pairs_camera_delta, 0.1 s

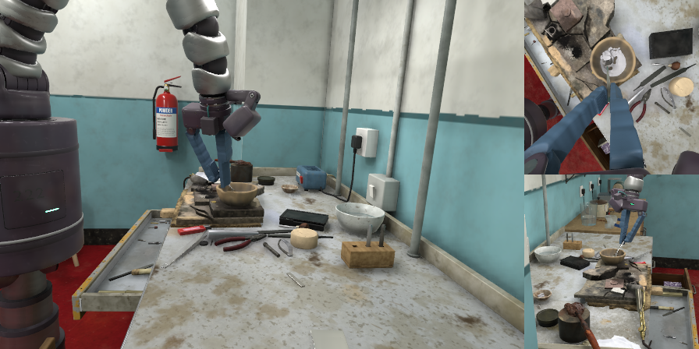R -95 14 820, 4 88 47, 96 10 -26, 8. Camera 304, 5 -98 -20

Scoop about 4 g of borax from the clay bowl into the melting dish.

position x=+0 y=+7 z=-1 rotation rx=+5.1 ry=+0.5 rz=-1.4 grip=-8
